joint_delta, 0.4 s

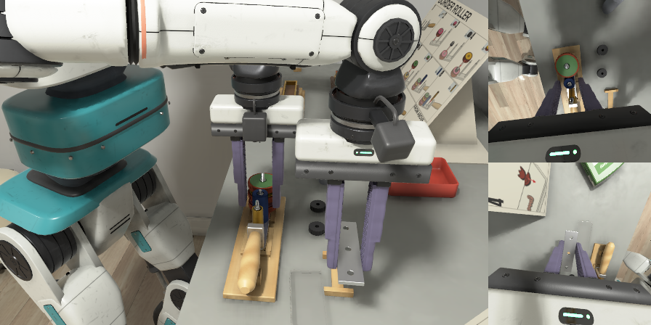R joints 103 17 -109 64 -72 83 -67, 575 -121 923, 0 0 -100, -93 -36 0, 27. L joints 94 12 -96 98 -87 84 17, 398 -11 884, 0 0 -100, 93 37 0, 42. Torso joints 326. Base. Camera 665 -502 1272, -44 74 -50, 87 49 -4

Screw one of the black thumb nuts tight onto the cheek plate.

R500499500499500500500496 L552550545531557552520500 B500500500
